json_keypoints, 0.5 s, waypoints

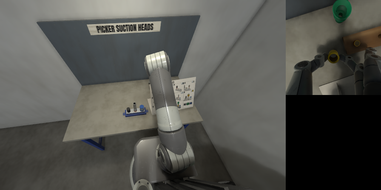R 730 -74 57, 21 -6 -98, -31 -95 0, 30, tips 0 -27 176, 30 105 172, 0 26 178, -30 98 175. Base. Head -7 52. Camera 15 148 819, 62 -8 -78, -12 -99 0
{"arm": {"points": [705.0, -66.4, 174.6, 737.5, -50.3, 57.5, 722.1, -97.9, 57.3], "thumb": [0.0, -27.4, 175.8], "index": [30.3, 105.4, 172.0], "middle": [0.0, 25.9, 178.0], "ring": [-30.3, 97.8, 174.7]}, "base": [0.0, 0.0, 0.000], "head": [-0.121, 0.899]}

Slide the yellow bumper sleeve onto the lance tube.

{"arm": {"points": [701.3, -55.9, 199.6, 731.5, -46.7, 82.5, 720.6, -80.4, 82.4], "thumb": [0.0, -20.6, 173.5], "index": [30.3, 108.7, 169.3], "middle": [0.0, 14.3, 173.8], "ring": [-30.3, 94.8, 176.7]}, "base": [-0.3, 0.0, 0.001]}
